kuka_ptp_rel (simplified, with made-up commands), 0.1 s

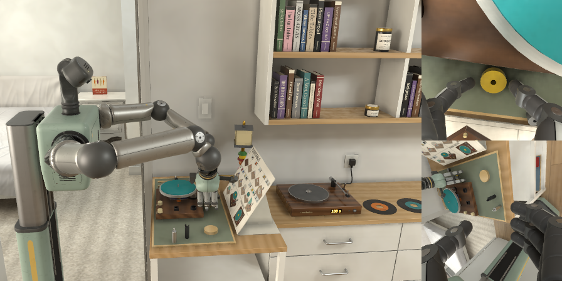R joints 132 64 -125 98 -61 46 -128, 540 -286 335, 7 61 -79, -9 -78 -61, 50, tips 0 -35 145, 23 33 147, 0 33 147, -23 33 146. L joints 92 29 -118 73 -63 11 48, 616 238 35, 0 -3 -100, -5 100 -3, 44, tips 0 32 145, 23 -100 132, 0 -30 147, -23 -103 129. Torso joints 749. Base. Camera 367 -1552 954, 13 94 -32, 99 -14 2

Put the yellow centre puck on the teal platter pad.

R: GRIP(50.2)
L: PTP_REL {A1 -0.30, A2 0.04, A3 0.00, A4 -0.20, A5 0.34, A6 -0.07, A7 -0.15}
L: GRIP(43.9)
